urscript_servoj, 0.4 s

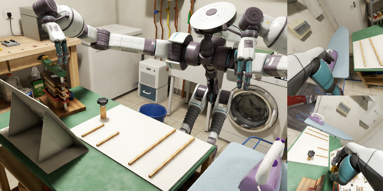R joints 137 61 -68 67 112 -96 -44, 775 -508 297, 0 1 -100, 52 85 1, 21, tips 21 37 153, 34 79 154, 9 78 154. L joints 151 65 -70 136 91 -112 86, 515 251 286, 0 0 -100, -94 -34 0, 119, tips 21 14 152, 30 -130 154, 6 -130 154. Torso joints 282. Camera 1583 394 684, -78 -44 -44, -50 87 3
servoj([2.3946, 1.0680, -1.1837, 1.1683, 1.9516, -1.6780, -0.7671]) # right
rq_move(210) # right
set_thumb([0.021, 0.037, 0.153]) # right
set_index([0.034, 0.079, 0.154]) # right
set_middle([0.009, 0.078, 0.154]) # right
servoj([2.6382, 1.1336, -1.2198, 2.3790, 1.5859, -1.9496, 1.5027]) # left
rq_move(0) # left
set_thumb([0.021, 0.014, 0.152]) # left
set_index([0.030, -0.130, 0.154]) # left
set_middle([0.006, -0.130, 0.154]) # left
set_torso([0.282])

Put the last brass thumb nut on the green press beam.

servoj([2.3861, 1.0697, -1.1839, 1.1596, 1.9389, -1.6793, -0.7812]) # right
rq_move(242) # right
set_thumb([0.023, 0.054, 0.149]) # right
set_index([0.032, 0.070, 0.152]) # right
set_middle([0.009, 0.071, 0.151]) # right
servoj([2.6383, 1.1338, -1.2195, 2.3789, 1.5869, -1.9497, 1.5028]) # left
